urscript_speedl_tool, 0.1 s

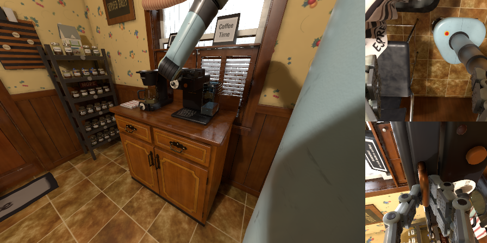R -23 57 701, 10 14 98, -8 99 -14, 8. L -337 -1 -275, 0 100 0, 52 0 86, 104. Camera 345, 0 44 90, 100 0 0

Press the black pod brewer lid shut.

speedl(in_tool([-0.001, 0.000, 0.000, 0.00, 0.00, 0.00]), a=5) # right
rq_move(255) # right
speedl(in_tool([0.000, 0.000, 0.000, 0.00, 0.00, 0.00]), a=5) # left
rq_move(0) # left
